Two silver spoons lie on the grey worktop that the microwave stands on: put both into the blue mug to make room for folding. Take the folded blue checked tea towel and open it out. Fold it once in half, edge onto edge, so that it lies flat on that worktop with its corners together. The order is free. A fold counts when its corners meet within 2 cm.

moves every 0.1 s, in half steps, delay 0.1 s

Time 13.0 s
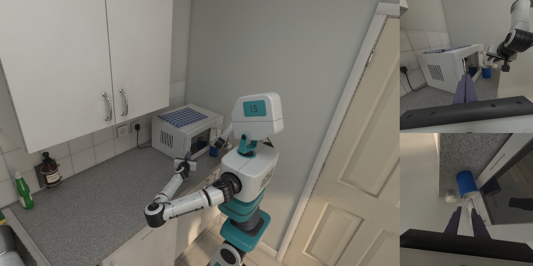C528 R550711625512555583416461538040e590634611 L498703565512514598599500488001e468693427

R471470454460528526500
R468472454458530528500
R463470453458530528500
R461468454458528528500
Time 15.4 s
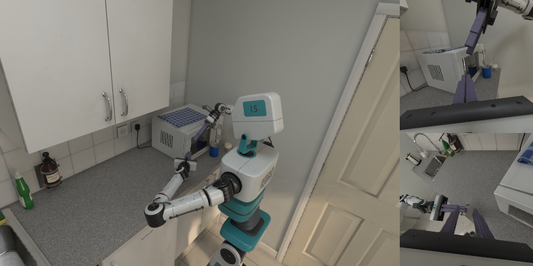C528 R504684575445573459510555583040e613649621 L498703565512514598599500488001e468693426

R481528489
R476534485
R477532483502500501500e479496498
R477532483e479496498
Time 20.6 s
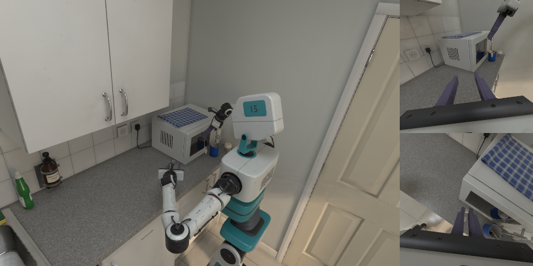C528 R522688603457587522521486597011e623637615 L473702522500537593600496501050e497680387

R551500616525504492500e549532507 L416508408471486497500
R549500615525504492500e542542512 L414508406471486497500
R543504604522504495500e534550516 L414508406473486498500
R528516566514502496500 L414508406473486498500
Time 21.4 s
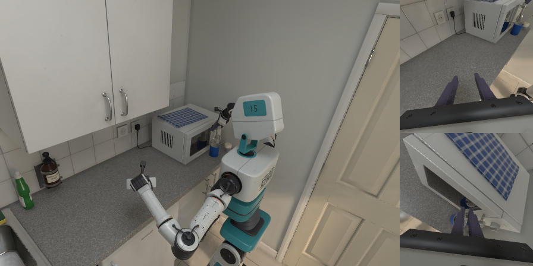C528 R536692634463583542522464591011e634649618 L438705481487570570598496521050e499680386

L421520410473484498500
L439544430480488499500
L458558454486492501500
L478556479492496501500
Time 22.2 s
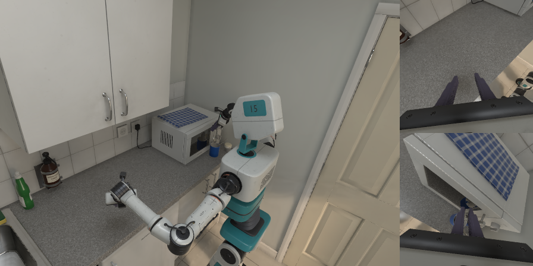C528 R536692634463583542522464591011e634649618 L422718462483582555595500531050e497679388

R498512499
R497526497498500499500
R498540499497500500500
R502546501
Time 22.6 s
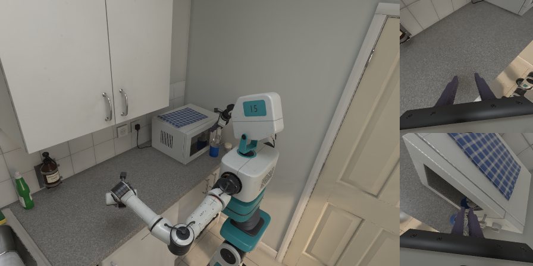C528 R536696634463583541522465591011e634651619 L422718462483582555595500531050e497679388

R503548503
R502548504
R502548504
R502546504
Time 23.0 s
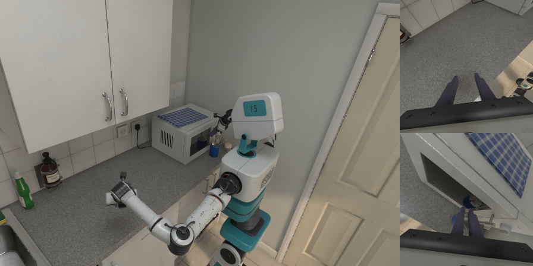C528 R536707635463583541522465591011e635655620 L422718462482582555595500531050e497679388

R503538503
R502528501500500500519
R502514501
hold
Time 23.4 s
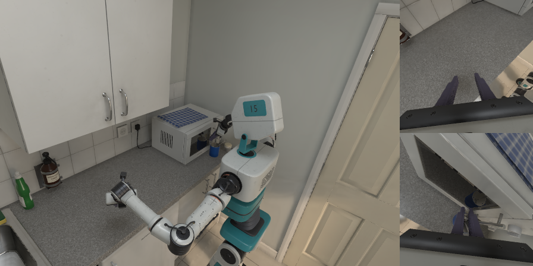C528 R536714635462583541522465591011e636658620 L422718462482582555595500531050e497679388

R500500500
hold
hold
hold
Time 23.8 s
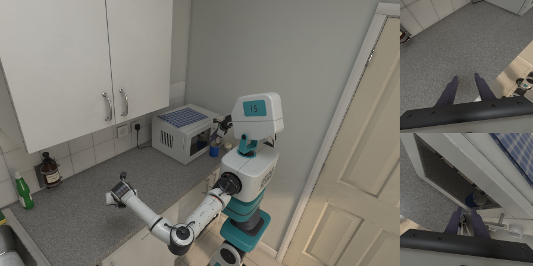C528 R536714635462583541522465591030e636658620 L422718462482582555595500531050e497679388

hold
R501478496
R501452490
R502428486
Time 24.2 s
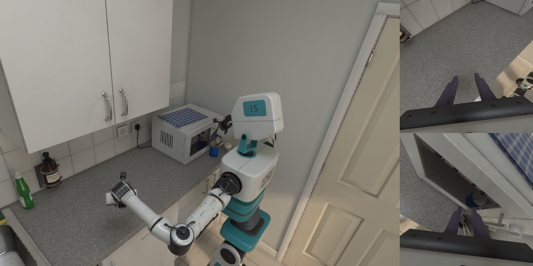C528 R536711635462583541522465591030e636656620 L422718462483582555595500531050e497679388

R499412486498502499506
R494400498493510499500
R489396509486520501500
R483398523480526502500
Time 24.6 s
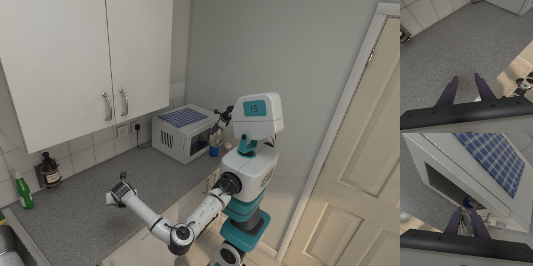C528 R536691633464585540527469591036e631648618 L422718462482582555595500531050e497679388

R476404537479528503500e446442486
R467424561479530503500
R462448583479532503500
R458474596479532503500
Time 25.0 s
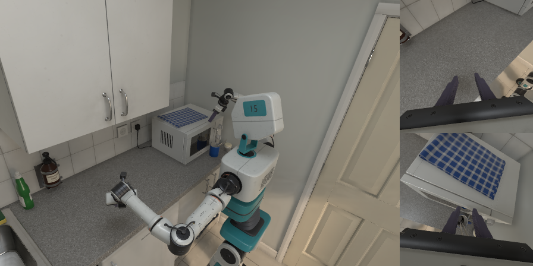C528 R530672643471590532547484587036e617638616 L422718462482582555595500531050e497679388

R459494601481530504500
R461512596483526504500
R466524584487522502500
R478534554496514502500
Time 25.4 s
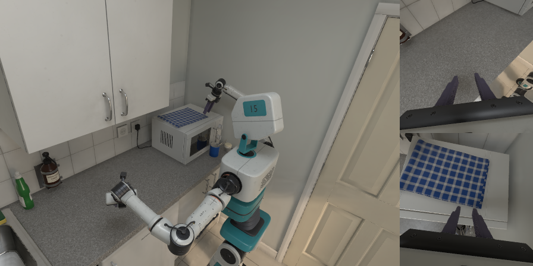C528 R521672663475594523564499577036e597638615 L422718462482582555595500531050e497679388

R492538525502506501500
R502526510
hold
hold
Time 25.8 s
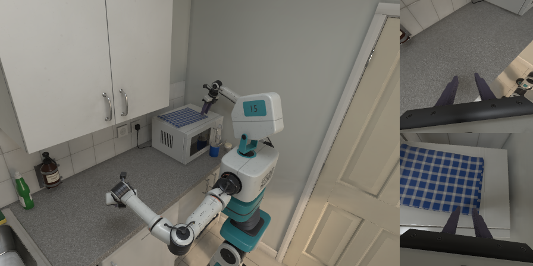C528 R519678668475594523567500574036e596640616 L422718462482582555595500531050e497679388

hold
hold
hold
hold
R502500501
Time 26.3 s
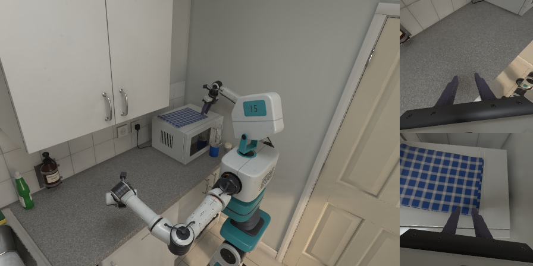C528 R519678668475594523567500574036e596640616 L422718462482582555595500531050e497679388

hold
hold
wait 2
R499504502
R497508503
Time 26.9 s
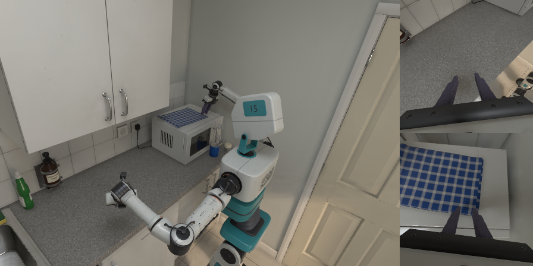C528 R519678669475594523567500574036e596640616 L422718462482582555595500531050e497679388

R499512504
R499512504
R499510504
R499510504
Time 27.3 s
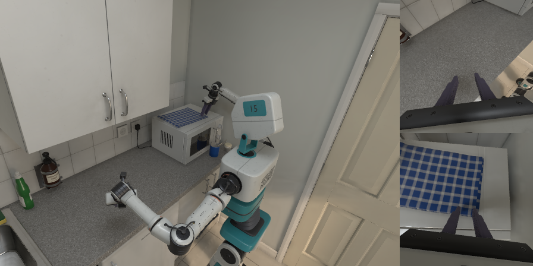C528 R519680669475594523567500574036e596642617 L422718462482582555595500531050e497679388

R499510504
R500512503
R500512500
R500512500
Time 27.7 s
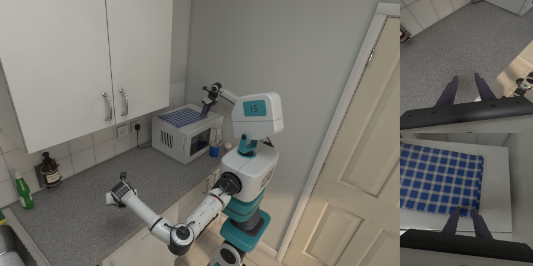C528 R519682670475594523568500574036e597643617 L422718462482582555595500531050e497679388

R500510500
R500510500
R500512500
R499516502
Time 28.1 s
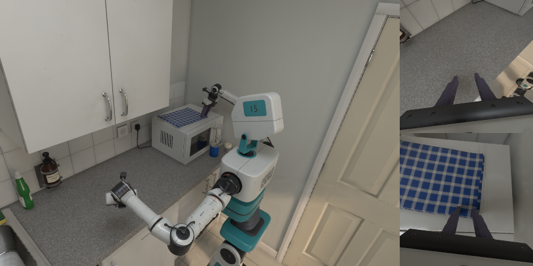C528 R519684670475594523568500574036e598643618 L422718462482582555595500531050e497679388

R499500502
hold
hold
hold
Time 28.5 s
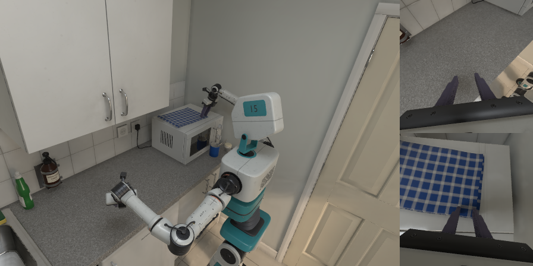C528 R519684670475594523567500574036e597643618 L421719462483582555595500531050e497679388

R500502500
hold
hold
R502504501499502502500
R502504501499502502490
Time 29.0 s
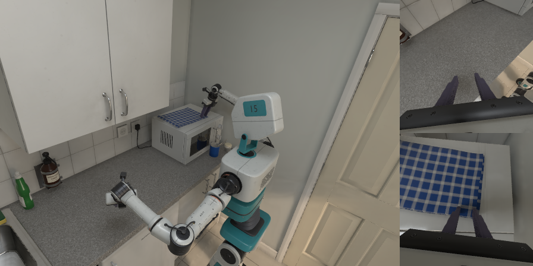C528 R519684670475594523568500574036e598643618 L422718462482582555595500531050e497679388

hold
hold
hold
hold
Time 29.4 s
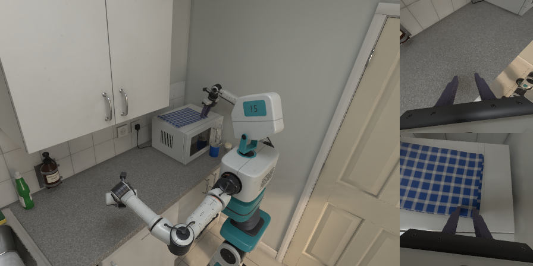C528 R519684670474594523568501573027e598643618 L422718462482582555595500531050e497679388

hold
R499504502500500500490
hold
hold
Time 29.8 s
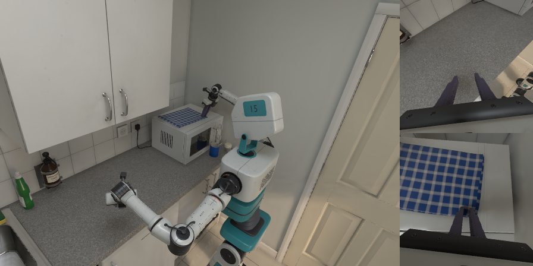C528 R519684670474594523568501573017e598643618 L422718462482582555595500531050e497679388

hold
R500504503498500499492
hold
R500504500
hold
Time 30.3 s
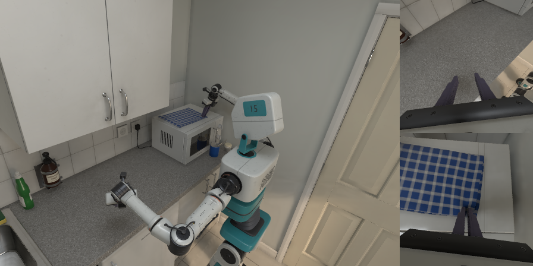C528 R519684670475594523568501573008e597643618 L422718462482582555595500531050e497679388

R500504500500500500495
hold
hold
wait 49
R492476494506498505500
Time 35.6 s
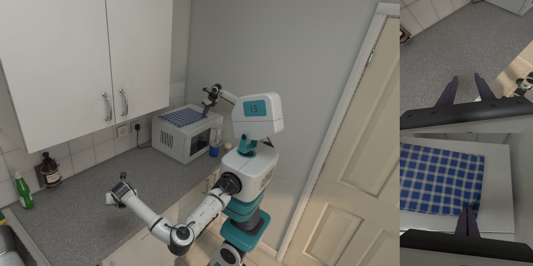C528 R519684670475594523568501573002e597643618 L422718462482582555595500531050e497679388

R486444483511496512500
R478410471514494520500
R473388464518492523500
R470378461521492525500
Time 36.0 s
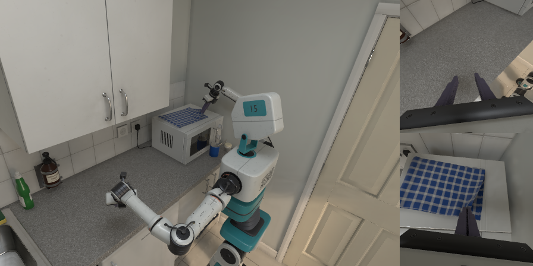C528 R515666665462587531565501576002e603638616 L422718462483582555595500531050e497679388

R468378463519492527500
R470380461519490527500
R470380461521490525500e512466479
R470380459521492525500e509464477
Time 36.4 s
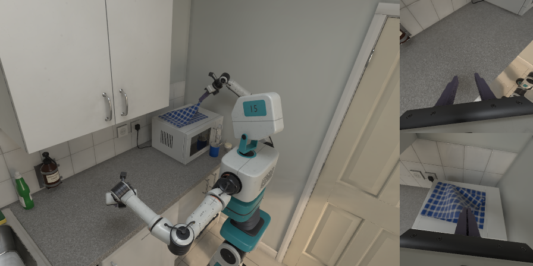C528 R508640656443572540559501581002e607631612 L422718462482582555595500531050e496679388

R468380454519492527500
R464384446519490527500
R462390439519490527500
R460398427518490528500
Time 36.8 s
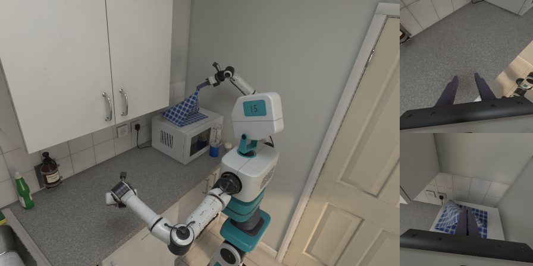C528 R500614645428553545553500585002e607625607 L422718462482582555595500531050e497678388

R456406419515488529500
R453416410512486526500
R452424405512486526500e492476475
R449430399512486526500
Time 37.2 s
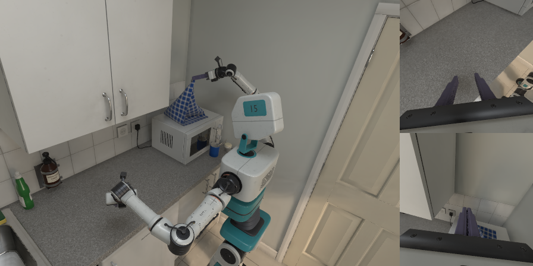C528 R490595625415533542545501589002e606620603 L422718462483582555595500531050e497679388

R450432398512488526500
R449438396512488526500
R448444394512486526500
R445452391511484525500
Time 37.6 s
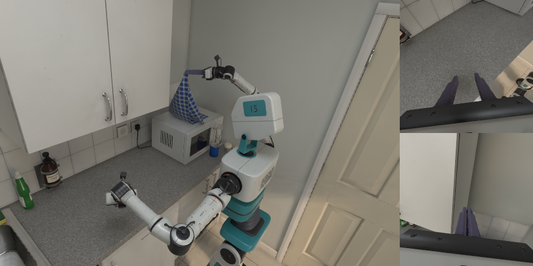C528 R479582602407512536536501593002e601616597 L422718462482582555595500531050e496679388

R442462388509484523500e468482470
R439476386506482518500e463486469
R439484386504478517500e458492470
R438494387501478517500e454498471
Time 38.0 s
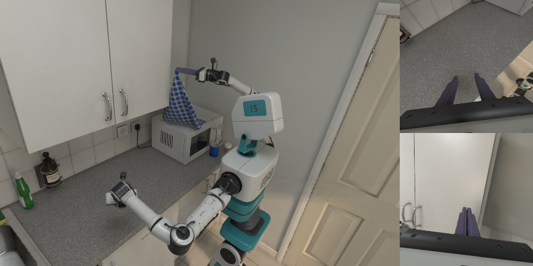C528 R466575577403497523523501597002e592613590 L422718462483582555595500531050e497678388

R437502389501480517500e448500469
R435504388503478515500e445502466
R436504386503478515500
R438504387503480515500
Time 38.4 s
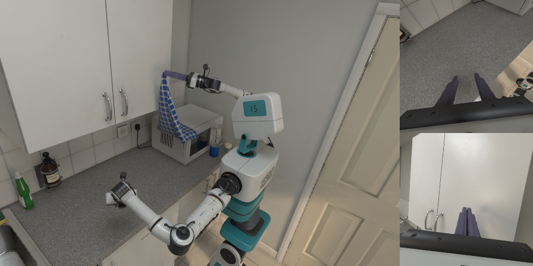C528 R452576553401486508507501600002e580613582 L422718462482582555595500531050e497679388

R441506393501480514500
R460514417501484508500
R485524453500490503500e482508493
R519530506501500496500e520496520
